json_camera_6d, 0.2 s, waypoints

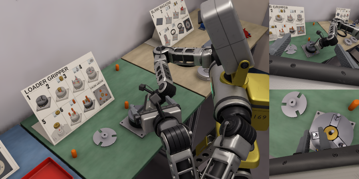R 18 119 1228, -59 56 58, 13 -64 76, 22. L 51 47 822, -24 -36 90, 96 -22 17, 110. Base. Camera 990, -1 -76 -64
{"right": {"position": [0.018, 0.119, 1.228], "rotation": [-0.799, -0.519, -0.302, 0.132, -0.642, 0.755], "gripper": 0.022}, "left": {"position": [0.051, 0.047, 0.822], "rotation": [-0.139, -0.904, -0.403, 0.960, -0.223, 0.169], "gripper": 0.110}, "base": [0.000, 0.000, 0.000]}

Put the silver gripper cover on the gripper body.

{"right": {"position": [0.013, 0.097, 1.206], "rotation": [-0.803, -0.497, -0.329, 0.088, -0.645, 0.759], "gripper": 0.022}, "left": {"position": [0.051, 0.047, 0.822], "rotation": [-0.139, -0.904, -0.404, 0.960, -0.223, 0.169], "gripper": 0.110}, "base": [0.000, 0.000, 0.000]}
